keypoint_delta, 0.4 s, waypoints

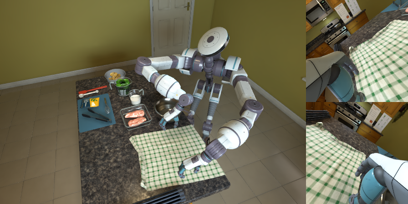R 91 1079 972, 0 100 -1, -98 0 -20, 60, tips 21 18 153, 30 98 155, 6 98 154. L 184 1086 612, -2 100 -1, 98 2 21, 60, tips 21 -18 153, 30 -98 154, 6 -98 154. Camera 1156, -2 65 76, 100 3 0

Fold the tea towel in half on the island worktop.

R527512506501499502501499502t500500500i500500500m500500500 L503504500510498502501501502t500500500i500501500
